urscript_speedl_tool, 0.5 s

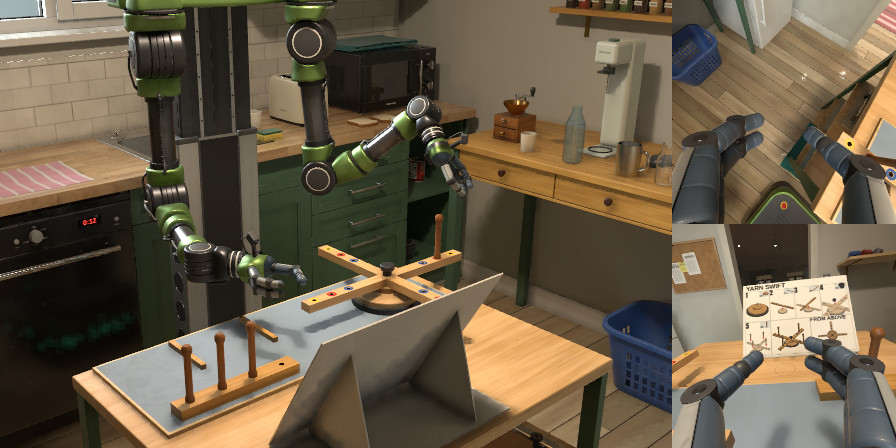R -97 695 1555, 67 0 -74, -74 0 -67, 44, tips 0 -31 145, 12 30 147, -12 30 147. L 340 645 2063, 54 82 -17, -31 0 -95, 43, tips 0 31 146, 12 -30 146, -12 -30 147. Base. Camera 847, 0 34 94, 100 0 0

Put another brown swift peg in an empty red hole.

speedl(in_tool([-0.041, 0.209, 0.030, -0.34, 0.00, 0.00]), a=5) # right
rq_move(166) # right
set_thumb([0.000, 0.000, 0.000]) # right
set_index([0.000, 0.000, 0.000]) # right
set_middle([0.000, 0.000, 0.000]) # right
speedl(in_tool([0.000, 0.000, 0.000, 0.00, 0.00, 0.00]), a=5) # left
rq_move(167) # left
set_thumb([0.000, 0.000, 0.000]) # left
set_index([0.000, 0.000, 0.000]) # left
set_middle([0.000, 0.000, 0.000]) # left
set_base([0.000, 0.000, 0.000])
